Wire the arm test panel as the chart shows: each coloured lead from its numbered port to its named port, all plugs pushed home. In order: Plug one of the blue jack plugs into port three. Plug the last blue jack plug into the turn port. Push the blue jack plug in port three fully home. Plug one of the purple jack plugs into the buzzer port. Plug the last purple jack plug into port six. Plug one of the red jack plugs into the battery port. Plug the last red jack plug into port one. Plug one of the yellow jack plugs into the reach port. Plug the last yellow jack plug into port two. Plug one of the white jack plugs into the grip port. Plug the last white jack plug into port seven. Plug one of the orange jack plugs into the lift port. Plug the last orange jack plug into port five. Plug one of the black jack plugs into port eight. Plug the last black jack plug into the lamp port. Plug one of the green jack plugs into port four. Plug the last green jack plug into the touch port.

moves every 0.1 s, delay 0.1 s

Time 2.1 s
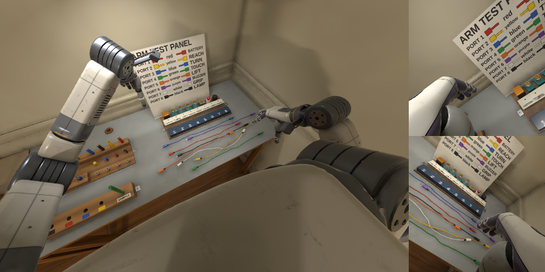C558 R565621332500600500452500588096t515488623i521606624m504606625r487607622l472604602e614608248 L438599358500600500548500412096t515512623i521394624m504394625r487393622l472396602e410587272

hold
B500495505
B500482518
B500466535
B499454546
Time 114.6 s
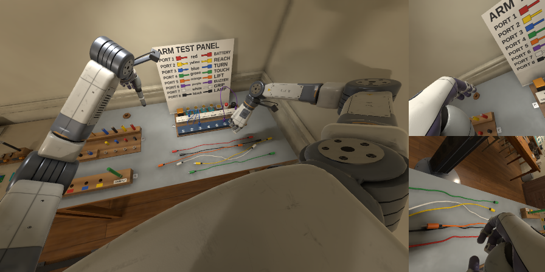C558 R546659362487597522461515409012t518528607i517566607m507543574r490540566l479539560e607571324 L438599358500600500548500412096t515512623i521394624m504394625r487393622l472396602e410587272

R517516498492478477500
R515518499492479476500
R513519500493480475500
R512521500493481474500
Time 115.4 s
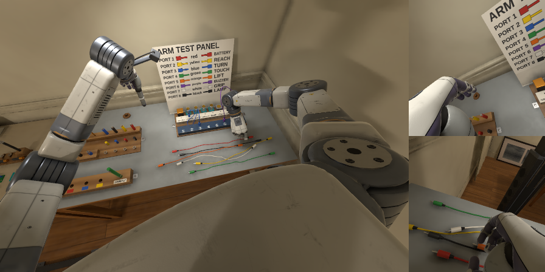C558 R559673361541591511517504401012t518528607i517566607m507543574r490540566l479539560e579584336 L438599358500600500548500412096t515512623i521394624m504394625r487393622l472396602e410587272

R502510500498494488500
hold
R500502500
hold
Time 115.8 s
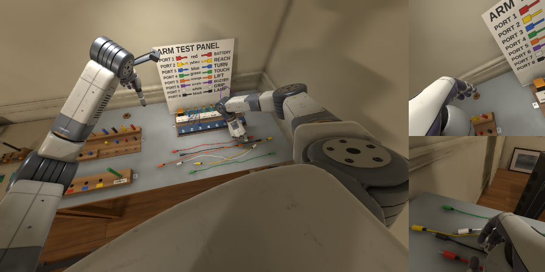C558 R560675361550586511522500402012t518528607i517566607m507543574r490540566l479539560e573587337 L438599358500600500548500412096t515512623i521394624m504394625r487393622l472396602e410587272

hold
R506502502500499500500
R513505504
R522510506500498500500
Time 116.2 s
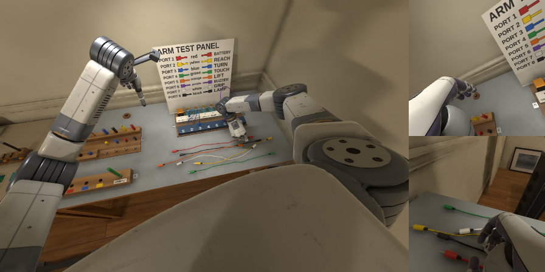C558 R562676362550586512523500403012t518528607i517566607m507543574r490540566l479539560e573587337 L438599358500600500548500412096t515512623i521394624m504394625r487393622l472396602e410587272

R525515507
R523519506
R517522505
R509520503
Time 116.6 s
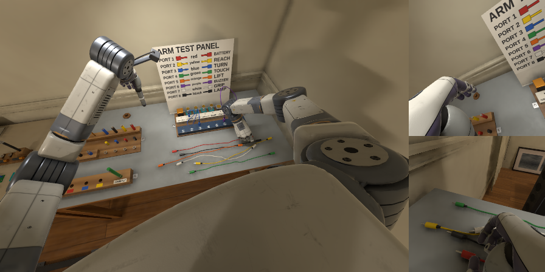C558 R570683365549586512524500403012t518528607i517566607m507543574r490540566l479539560e572590335 L437599358500600500548500412096t515512623i521394624m504394625r487393622l472396602e409587272

R503516502
R500509503
R498504504
R498500507
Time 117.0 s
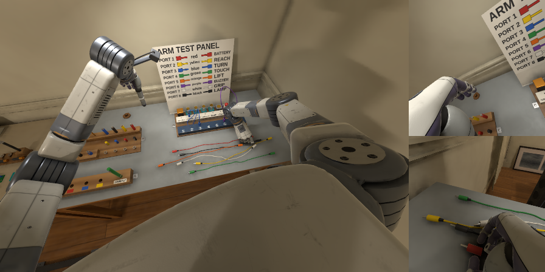C558 R571688366550586512524500403012t518528607i517566607m507543574r490540566l479539560e569594334 L438599358500600500548500412096t515512623i521394624m504394625r487393622l472396602e410587272

R498499509
R498499508
R498500506
R499501502
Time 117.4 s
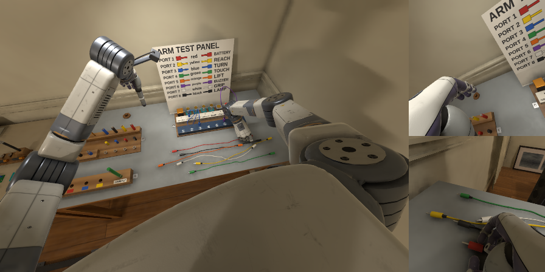C558 R570687369549586512524500403012t518528607i517566607m507543574r490540566l479539560e565594335 L438599358500600500548500412096t515512623i521394624m504394625r487393622l472396602e410587272

R500501499
R501503498
R501505499
hold
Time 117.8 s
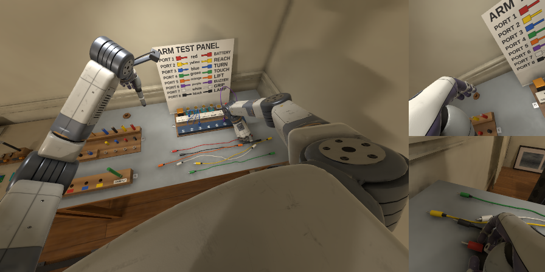C558 R570689369549586513524500403012t518528607i517566607m507543574r490540566l479539560e564595334 L438599358500600500548500412096t515512623i521394624m504394625r487393622l472396602e409587272

R500502500
hold
Ri500499501
Rt499500500m499500501
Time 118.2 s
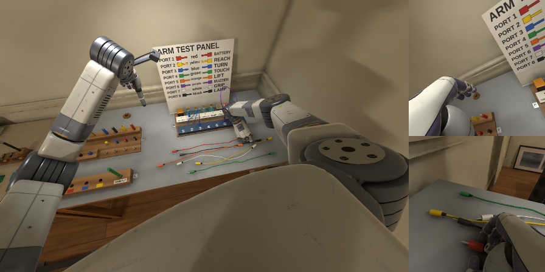C558 R570689369549586513524500403012t518528606i517566607m507543574r490540566l479539560e564595334 L438599358500600500548500412096t515512623i521394624m504394625r487393622l472396602e410587273

Rt499505500i500496501
Ri500495500
Ri501495500
Ri501495500
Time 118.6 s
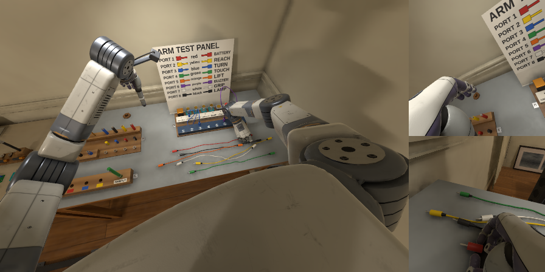C558 R570689369549586513524500403006t518532606i518562608m506543574r490540566l479539560e564595334 L438599358500600500548500412096t515512623i521394624m504394625r487393622l472396602e410587273

Rt500501500i501495500
R500501500t500498500i500495500
Rt500499499i500498499m500501500
Rt500503499i500496498m501501498r500500499l500500499
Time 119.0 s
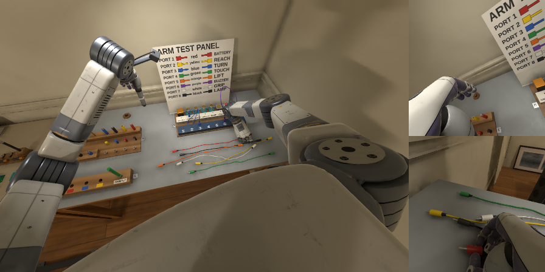C558 R570689369549586513524500403004t518531606i519558608m506543574r490540566l479539560e564595334 L438599358500600500548500412096t515512623i521394624m504394625r487393622l472396602e410587273

Rt501507498i501495497m501500497r500500497l500500497
Rt500506498m500500497
R500500500t500506498i501495498m500500497r500500497l501500497
Rt500504499i501497499m500500497r500500497
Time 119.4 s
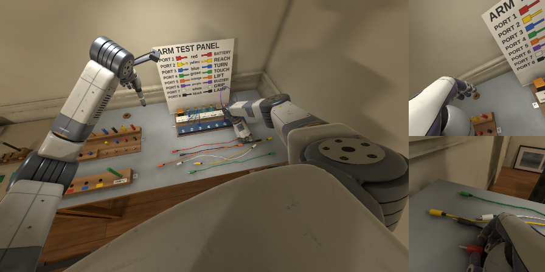C558 R570689369549586513524500403002t518534606i519557607m506544570r490540563l479539556e564595334 L438599358500600500548500412096t515512623i521394624m504394625r487393622l472396602e410587272

Rt500502499i500498499m500500497l500501498
R500499500i500497499m500500497r500501498l500501498
R500495500t500503499
R499489500r499501499
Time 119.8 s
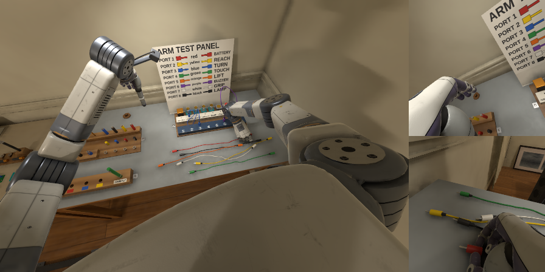C558 R570688368549586513524500403002t518534606i518557608m507544567r491541560l479540554e565595334 L438599358500600500548500412096t515512623i521394624m504394625r487393622l472396602e410587272

R498481500500499505500
R495476500501499511500
R493468499502499519500
R488463497502499525500t500504498i501496498r500501499
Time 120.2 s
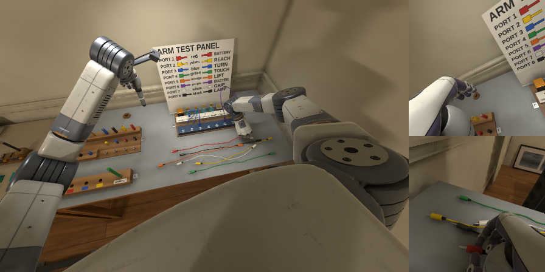C558 R568679368537592514525505403002t518534607i518557608m507544567r490541560l479540554e578586335 L438599358500600500548500412096t515512623i521394624m504394625r487393622l472396602e410587272

R483457496501500528500i501495498m500501499r500501498l500501499
R477455495500502528500t500505498m500501498l500501498
R471455497499503528500t500506497i501494497m500501498r500501498
R468456498498505528500m500500498r500501498
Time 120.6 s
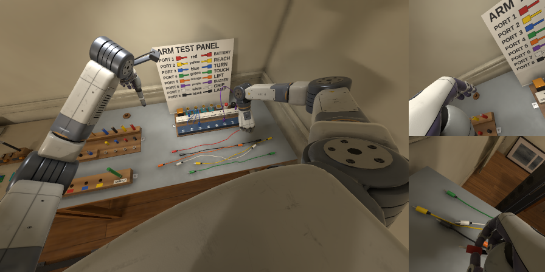C558 R558662367501599515520514403002t518534606i519557608m507545565r490542558l478541552e596574331 L438599358500600500548500412096t515512623i521394624m504394625r487393622l472396602e409587272

R464459501497506528500m500500498l500501499
R461462502496508528500
R457466504495510527500
R455471506495513525500
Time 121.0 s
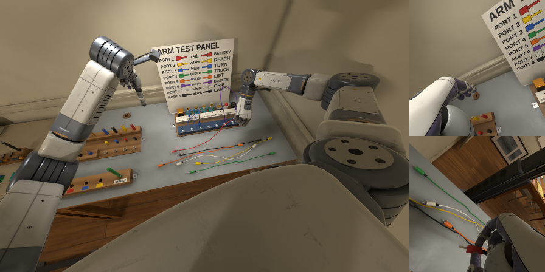C558 R542647367467594511504514401002t518534606i519557608m507545563r490543556l478542551e601570328 L438599358500600500548500412096t515512623i521394624m504394625r487393622l472396602e409587272

R452477508495515524500
R449482510495517523500
R448488511495519521500e492508504
R448492513495521519500
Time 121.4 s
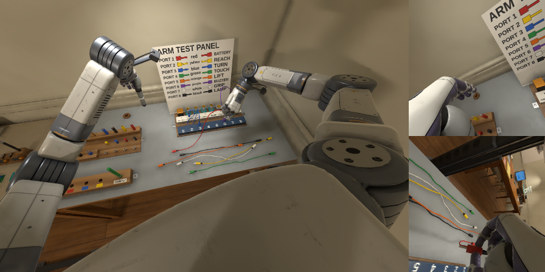C558 R521638370443581515480504402002t518534606i519557608m507545563r490543556l478542551e599573329 L438599358500600500548500412096t515512623i521394624m504394625r487393622l472396602e410587272

R448497514496523516500
R448501515497525514500
R448505516498526512500
R449508517500527510500
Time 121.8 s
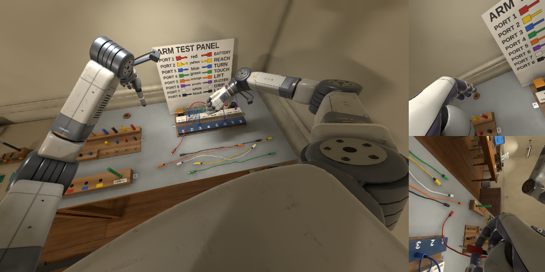C558 R500638376436570531450492414002t518534606i519557608m507545563r490543556l478542551e595578330 L438599358500600500548500412096t515512623i521394624m504394625r487393622l472396602e410587272

R448513517502527508500
R449516517503528506500
R451521518505528504500
R455524519506528503500
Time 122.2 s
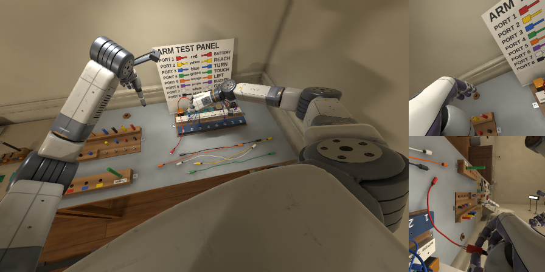C558 R480643384447564555422489438002t518534606i519557608m507545563r490543556l478542551e587585332 L438599358500600500548500412096t515512623i521394624m504394625r487393622l472396602e410587272

R458529520508528502500
R462532520509527501500
R469533520509524499500
R479529519509521498500
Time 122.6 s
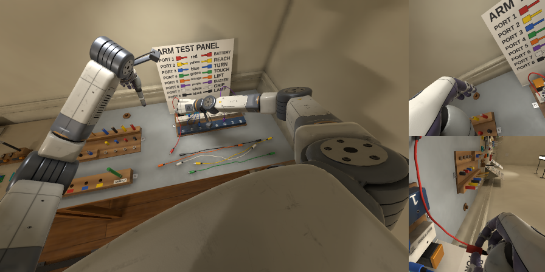C558 R466655392469556577406492468002t518534606i519557608m507545563r490543556l478542551e570588337 L438599358500600500548500412096t515512623i521394624m504394625r487393622l472396602e410587272

R488524515508517498500
R494518510506512498500
R498511505504506499500
Rt501505498i501495498r500501499
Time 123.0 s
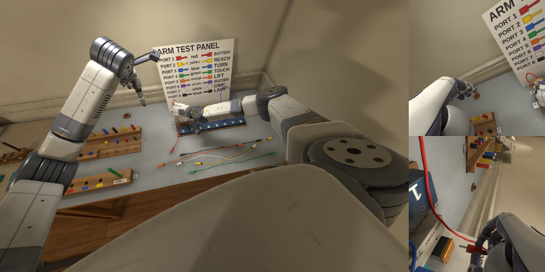C558 R463662397484550585401496484002t518534606i519557608m507545563r490543556l478542551e559591338 L438599358500600500548500412096t515512623i521394624m504394625r487393622l472396602e410587272

Rt501503499i501497499
Ri500498499m500500502r500500501l501499501
Rm500500503r500499502l501499502
R499501500500501500500r500499502
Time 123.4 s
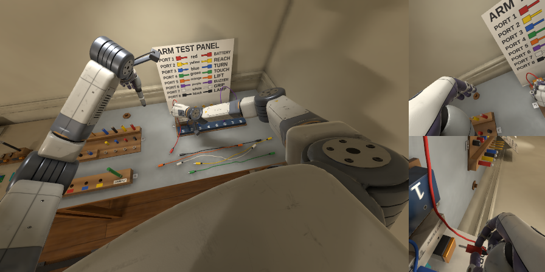C558 R463662397484550585401496485002t518534607i518557608m507545565r490543557l479541552e559591337 L438599358500600500548500412096t515512623i521394624m504394625r487393622l472396602e410587272

R499505501501502502500r500499502
R500511502502503505500
R501516502502503506500
R500517501502503505500
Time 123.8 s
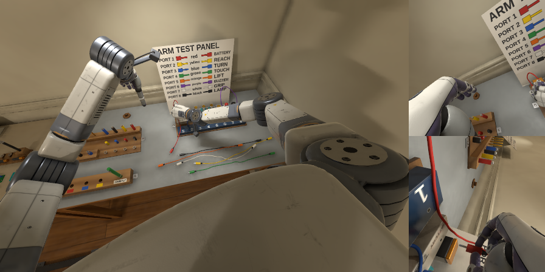C558 R463666398485547587401491488002t518534607i518557608m507545566r490542559l479541553e558597334 L438599358500600500548500412096t515512623i521394624m504394625r487393622l472396602e410587272

R499515500501502503500
R499513500
R500510500
R500507501t500503499m500499501l500499501
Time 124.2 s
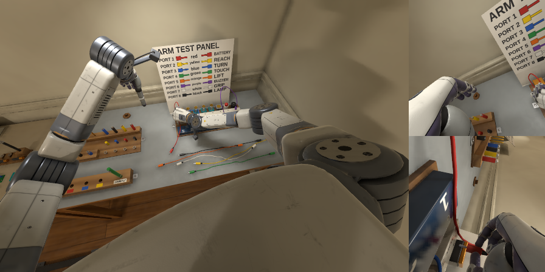C558 R463671398485546587401488489002t518534607i518557608m507545566r490542559l479541553e555602331 L438599358500600500548500412096t515512623i521394624m504394625r487393622l472396602e410587272

R500506500
R500505499
R500505498
R501504498
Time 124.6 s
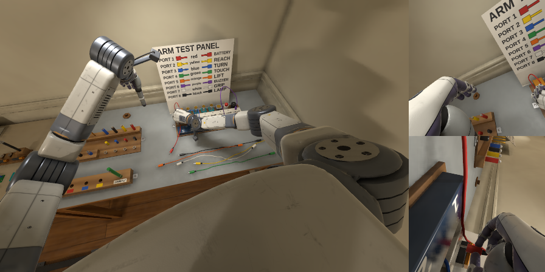C558 R463673398485546587401488489002t518534607i518557608m507544566r490542559l478540554e554604330 L438599358500600500548500412096t515512623i521394624m504394625r487393622l472396602e410587272

R501503498
R501503498
Rt501503498i501496498
Rt501504498l500501499
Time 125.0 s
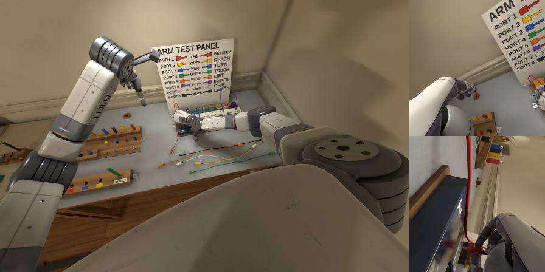C558 R463674397485546587401488489002t517534606i518557608m507544566r490542559l478540554e554604330 L438599358500600500548500412096t515512623i521394624m504394625r487393622l472396602e410587273

Ri501495498m500501498r500501498
Rt501505498l500501498
Rt501506497i501494497m500501498
Rt502513493i502488493l501500500
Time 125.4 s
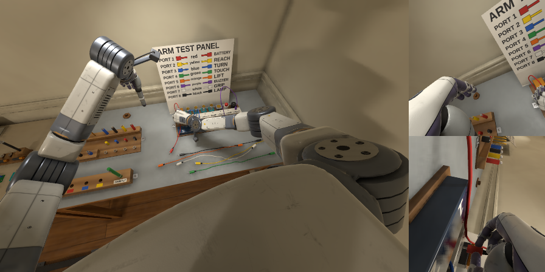C558 R463674397485546587401488489002t517534606i519557608m507545564r490543557l478541552e554604330 L438599358500600500548500412096t515512623i521394624m504394625r487393622l472396602e410587272

Rt503520488i504482488
R500503500t504522486i503480485l500500499
R501504500i502479485m500500499r499500499
R500506499t505521487i504480486
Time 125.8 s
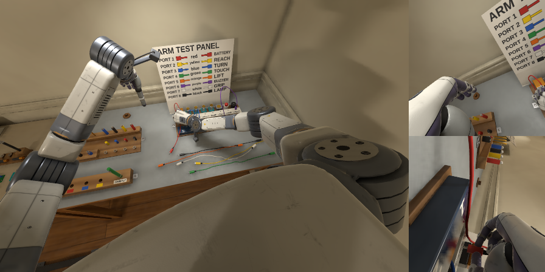C558 R463674397485546587401488490001t517535606i519556608m507545564r490542557l478541551e554604330 L438599358500600500548500412096t515512623i521394624m504394625r487393622l472396602e409587272

R499507499t505522486i505479485r500501499
R499509499r500501499
R499511499
R499512499
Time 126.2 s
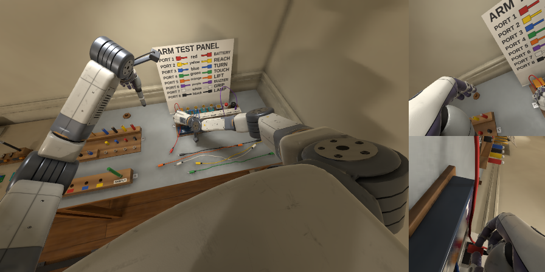C558 R463676398485546588401488490001t517535606i518557608m507545563r490543556l478541551e553605329 L437599358500600500548500412096t515512623i521394624m504394625r487393622l472396602e409587273

R499512498
R500510499
R500510498
R500508498
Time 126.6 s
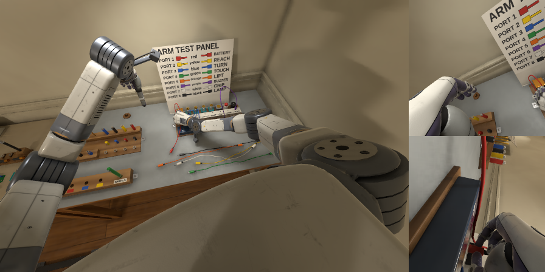C558 R463677398485546588401488490001t516535606i518557608m507545563r490543556l478541551e551606329 L437599358500600500548500412096t515512623i521394624m504394625r487393622l472396602e409587273

R500506498
R500503498
R500500498
R500498498
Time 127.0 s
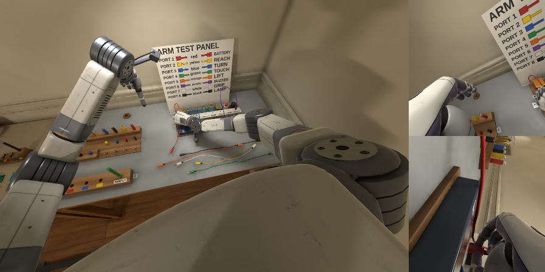C558 R463676397485546587401489490001t516535606i518557608m507545563r490543556l478541551e553605328 L438599358500600500548500412096t515512623i521394624m504394625r487393622l472396602e410587272

hold
hold
R500499496t504520488i504481486
R501499493t502510495i502490494
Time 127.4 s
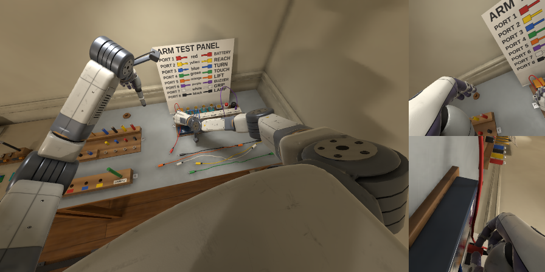C558 R463676397485546587401489490001t517535606i519556608m507545563r490543556l478541551e553605328 L438599358500600500548500412096t515512623i521394624m504394625r487393622l472396602e410587272

R502498489t500499500i499500500
R502496486t500497500i500502500
R503493483t500495501i500504499
R503489485t500493501i499509499m500499504r500499502l501499502
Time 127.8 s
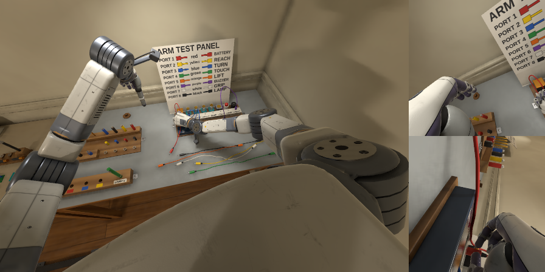C558 R464675393485546587401488490005t517532607i518559609m507545563r490543556l478541551e557605329 L438599358500600500548500412096t515512623i521394624m504394625r487393622l472396602e410587272

R503487486496501499500t500496500i499507499m500500506r500498506l501498505
R502485487492502497500t500498499m500500506r500499504l500499504
R502483487487504495500m500500506r500497504
R502483485483505494500m500499505r500498504l500500502
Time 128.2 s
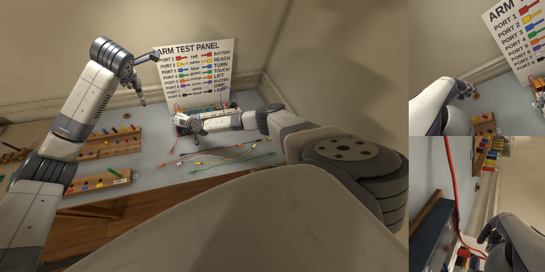C558 R465669386489555583401491493012t517528606i517566608m507544571r490541561l478540555e562599332 L438599358500600500548500412096t515512623i521394624m504394625r487393622l472396602e410587272

R503482486481506494500e498459524
R503483485480506495500e496458522
R503484485480507495500r500501502l501500502e494460519
R503485485480507496500e494464515
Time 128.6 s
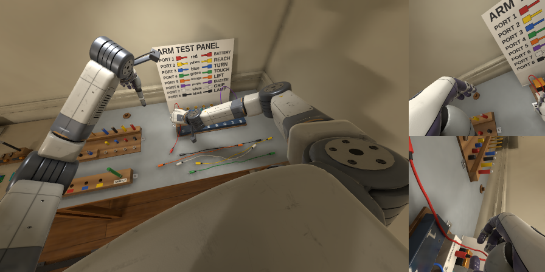C558 R467663380500574567400498502012t517528606i517566608m507543574r490540565l478539557e561583341 L438599358500600500548500412096t515512623i521394624m504394625r487393622l472396602e410587272

R502486484480507497500e494467512
R501486483480507498500l500500501e493469510
R499488481480507499500
R498491480480507500500
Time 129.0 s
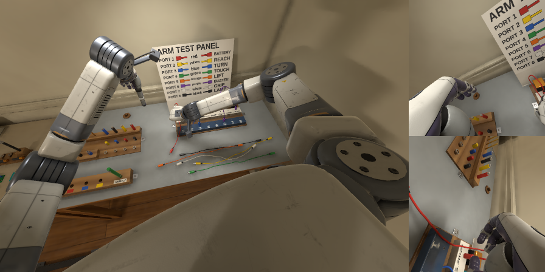C558 R468658373508589545401504511012t517528606i517566608m507543574r490540566l479539559e559572345 L438599358500600500548500412096t515512623i521394624m504394625r487393622l472396602e410587272

R496495480480507501500
R494498480480507502500
R491503482480507503500
R491508483481506503500
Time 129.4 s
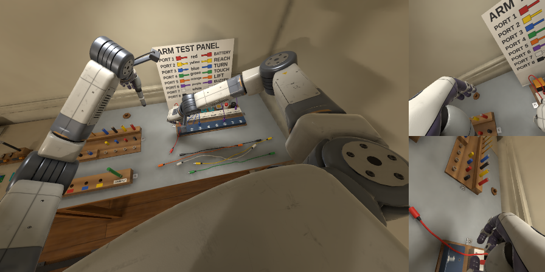C558 R466658364510598518402506519012t517528606i517566608m507543574r490540566l478539559e556567346 L438599358500600500548500412096t515512623i521394624m504394625r487393622l472396602e410587272

R491513485481506504500
R491515487481505505500
R492517490480505506500
R493518492481504507500
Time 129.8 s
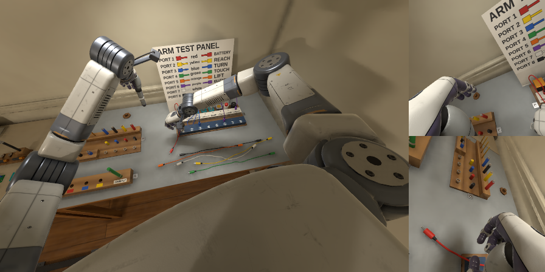C558 R463663358505600495403506524012t517528606i517566608m507543574r490540566l478539559e553569346 L438599358500600500548500412096t515512623i521394624m504394625r487393622l472396602e410587272

R494520493481504508500
R494521493481503508500
R495520494481502509500
R496518494482501509500
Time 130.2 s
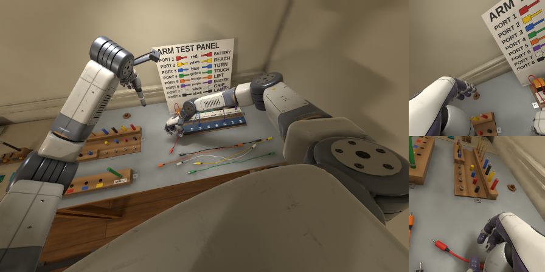C558 R460671353494594466404504527012t517528606i517566608m507543574r490540566l478539559e553586340 L438599358500600500548500412096t515512623i521394624m504394625r487393622l472396602e409587272

R498515496485501508500
R498511497489501506500
R499506499494501504500
hold
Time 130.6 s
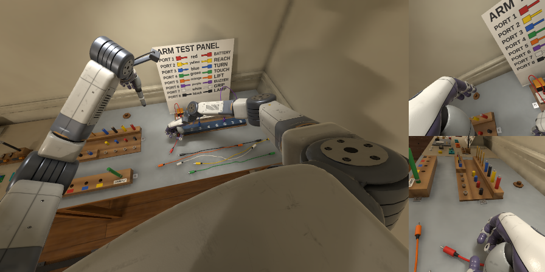C558 R459675352486586451404500528012t517528606i517566608m507543574r490540566l478539559e551596335 L438599358500600500548500412096t515512623i521394624m504394625r487393622l472396602e410587272

hold
hold
R499502495500502500500
R497505489500504500500
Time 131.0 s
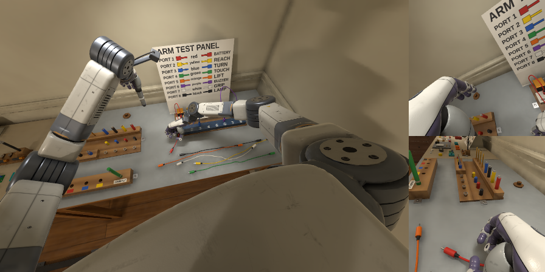C558 R458676351485586451404500529012t517528606i517566608m507543574r490540566l478539559e552597335 L438599358500600500548500412096t515512623i521394624m504394625r487393622l472396602e410587272

R494510481500507499500
R493514477500509500500
R493517476500509500500
R495519480500507500500e499505497
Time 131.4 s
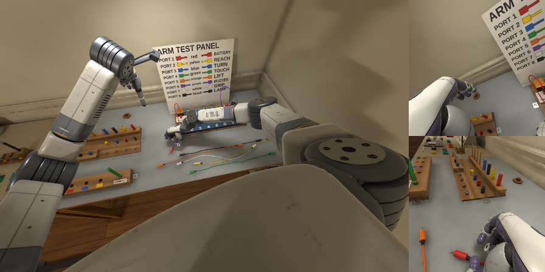C558 R456681343480586453408500539012t517528606i517566608m507543574r490540566l478539559e554598334 L438599358500600500548500412096t515512623i521394624m504394625r487393622l472396602e410587272

R495518488500504500500
R497517493500502500500
R499514497
R500510499
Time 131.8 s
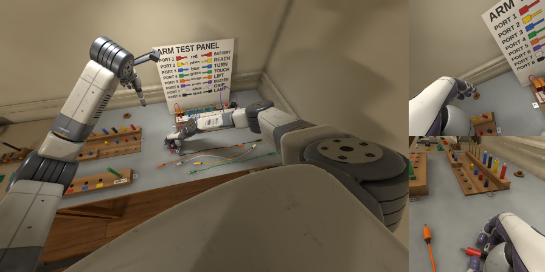C558 R455687339478586454410500543012t517528606i517566608m507543574r490540566l478539559e552602331 L438599358500600500548500412096t515512623i521394624m504394625r487393622l472396602e410587272

R500505500
hold
hold
Rl501499501
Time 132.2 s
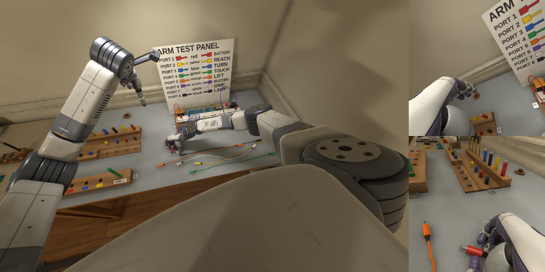C558 R455689339478586454410500543012t517528606i517566608m507543574r490540566l478539559e552603331 L438599358500600500548500412096t515512623i521394624m504394625r487393622l472396602e410587272

hold
hold
hold
hold
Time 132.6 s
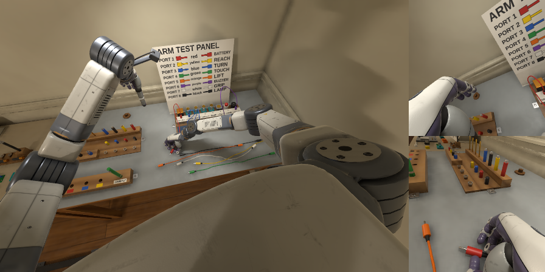C558 R455688339478586454410500543012t517528606i517566608m507543574r490540566l479539560e552603331 L438599358500600500548500412096t515512623i521394624m504394625r487393622l472396602e410587272

Rt500503500i500497500
Rt500505500i500495500
hold
Ri500495500
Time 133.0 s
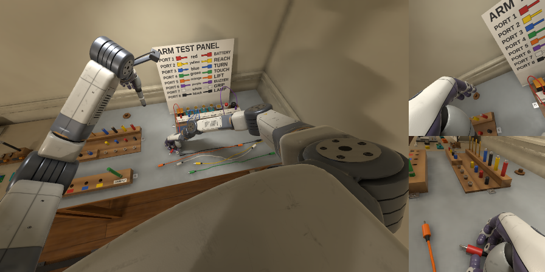C558 R455688339478586454410500543006t517532606i518562608m507543574r490540566l479539560e552603331 L438599358500600500548500412096t515512623i521394624m504394625r487393622l472396602e410587272

Ri500495500
Rt500501500i500495500
Rt500498500i500499500
Rt501502498i501497498r500500499l500501499
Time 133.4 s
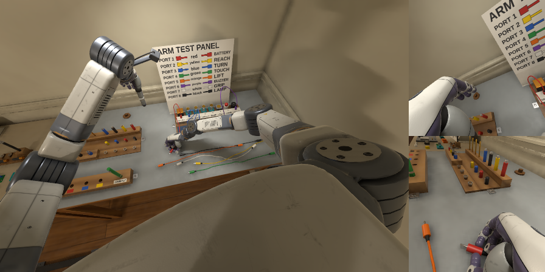C558 R455688339478586454410500543003t517532607i518558608m507543574r490540566l479539560e552603331 L438599358500600500548500412096t515512623i521394624m504394625r487393622l472396602e410587272

Rt501505498i501494497m500500497r500500497l500500498
R500498500t501507498i501493497l501500497
R500495500t500506498m500500497r500500497l501500497
R500491501502497500500m500500497r500500497
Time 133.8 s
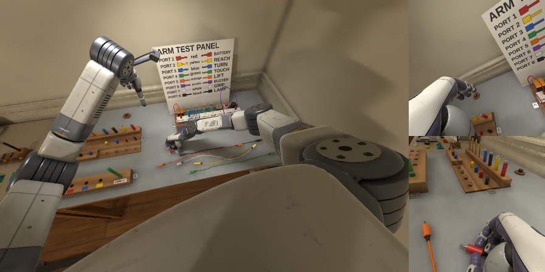C558 R455688339478586454410500543002t518534606i519556608m507543571r490540563l479539557e552602331 L438599358500600500548500412096t515512623i521394624m504394625r487393622l472396602e410587272

R500487500504493500500t501507497i501494497m500500497r500500497l500500497
R500483501507488500500m500500497r500500497
R500479502510485500500m500500497r500500497l500500498
R500475504512483501500m500500497r500501497l500501498
